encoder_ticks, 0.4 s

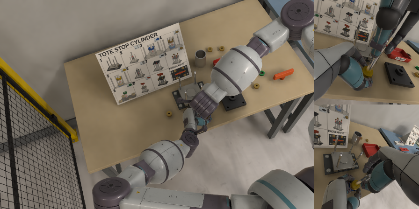R joints 120 12 -108 111 71 -106 155, 596 64 139, 0 2 -100, 57 -82 -1, 26, tips 22 35 153, 33 81 155, 9 81 154. L joints -67 126 47 121 -29 -28 173, 597 72 34, 2 -76 -65, -100 -3 1, 21, tips 21 -29 153, 22 -85 155, 9 -56 79. Torso joints 453. Base. Camera 121 444 1350, 44 -14 -89, -52 -85 -12
3408,2186,821,3314,2858,846,3810,26,22,35,153,33,81,155,9,81,154,1290,3484,2583,3425,1714,1728,4015,21,21,-29,153,22,-85,155,9,-56,79,453,0,0,2048

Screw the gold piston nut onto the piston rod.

3418,2160,813,3275,2931,828,3889,26,22,35,153,33,81,154,9,82,154,1293,3483,2583,3427,1716,1729,4014,7,26,-53,147,25,-64,149,9,-56,79,452,0,0,2048
